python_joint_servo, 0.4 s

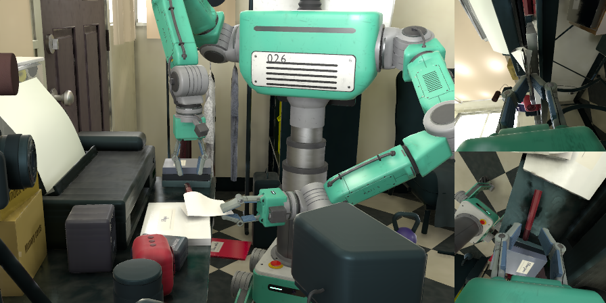R joints 130 8 25 109 -47 -33 19, 465 -179 68, 0 0 -100, 55 -83 0, 35. L joints 67 22 69 87 -75 36 -117, 568 -43 18, 59 -80 0, -7 -5 -100, 3. Torso joints 230. Base. Camera 1575 359 448, -90 -36 -26, -37 93 1
right.servo_j([2.262, 0.134, 0.429, 1.900, -0.815, -0.583, 0.324])
right.gripper.move(0.035)
left.servo_j([1.161, 0.390, 1.199, 1.515, -1.309, 0.628, -2.047])
left.gripper.move(0.003)
torso.move(0.230)
base.move(0.000, 0.000, 0.000)

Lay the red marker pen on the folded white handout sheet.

right.servo_j([2.157, 0.074, 0.388, 1.840, -0.828, -0.502, 0.354])
left.servo_j([1.162, 0.392, 1.198, 1.516, -1.310, 0.628, -2.046])
left.gripper.move(0.000)
